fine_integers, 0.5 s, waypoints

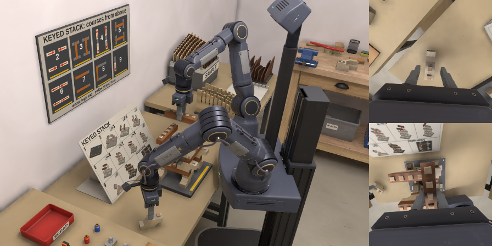R 361 -88 298, 0 -1 -100, -41 -91 0, 29. L 463 287 83, 0 0 -100, 31 -95 0, 52. Base. Camera 370 1317 1105, -2 -86 -52, -100 -2 6
36145,-8756,29757,30685,-6536,92,2887,46267,28656,8292,31018,4894,-6,5205,0,0,0

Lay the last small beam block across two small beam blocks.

37750,1087,29561,30735,-6528,115,0,46272,28678,8285,31017,4894,-9,5205,-1,-8,6
